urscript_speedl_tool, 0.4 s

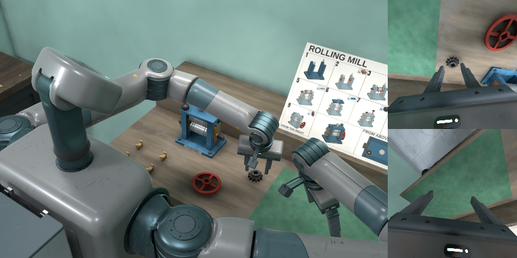R 364 890 708, 33 94 9, -25 0 97, 120. L 218 952 952, 8 94 33, -97 0 23, 52. Base. Camera 1008, 1 64 77, 100 -1 0

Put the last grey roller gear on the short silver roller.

speedl(in_tool([0.000, 0.000, 0.000, 0.00, 0.00, 0.00]), a=5) # right
rq_move(16) # right
speedl(in_tool([0.000, 0.003, 0.052, -0.01, 0.01, -0.01]), a=5) # left
rq_move(152) # left
set_base([0.000, 0.000, 0.000])
